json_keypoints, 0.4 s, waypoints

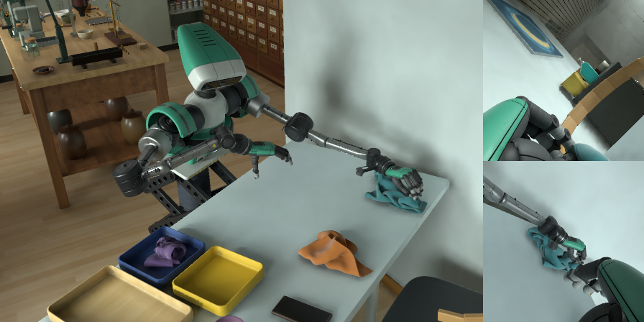R 479 -132 204, 18 25 -95, 54 78 31, 96, tips 15 -12 123, 21 106 124, 4 106 125, -13 107 122, -28 105 102. L 872 179 47, 68 -21 -71, -65 28 -71, 0, tips 16 -44 123, 22 -60 126, 4 -49 122, -13 -50 122, -27 -52 109. Base. Camera 1370 -1425 1075, -55 69 -47, 80 59 -6
{"right": {"points": [457.5, -161.8, 318.5, 447.4, -176.9, 186.5, 510.6, -86.5, 222.2], "thumb": [15.1, -12.1, 122.7], "index": [21.3, 105.8, 124.2], "middle": [4.1, 106.3, 125.3], "ring": [-12.6, 107.2, 122.0], "little": [-28.0, 104.5, 102.1]}, "left": {"points": [791.0, 204.7, 131.8, 865.5, 181.7, 40.1, 878.5, 176.1, 54.2], "thumb": [16.3, -44.0, 122.9], "index": [22.2, -59.7, 126.5], "middle": [4.4, -49.5, 122.2], "ring": [-12.8, -50.3, 121.8], "little": [-27.3, -51.9, 109.0]}, "base": [0.0, 0.0, 0.000]}

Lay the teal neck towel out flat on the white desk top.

{"right": {"points": [457.6, -161.7, 318.5, 447.4, -176.9, 186.5, 510.6, -86.4, 222.2], "index": [21.2, 105.9, 124.4], "middle": [4.1, 106.4, 125.2], "little": [-28.0, 104.6, 101.8]}, "left": {"points": [790.6, 206.1, 141.9, 864.4, 183.5, 49.5, 877.5, 177.9, 63.5], "thumb": [17.9, -64.9, 112.8], "index": [20.3, -41.9, 119.5], "middle": [4.5, -49.3, 122.5], "little": [-27.2, -51.5, 109.0]}, "base": [-0.1, 0.0, 0.000]}
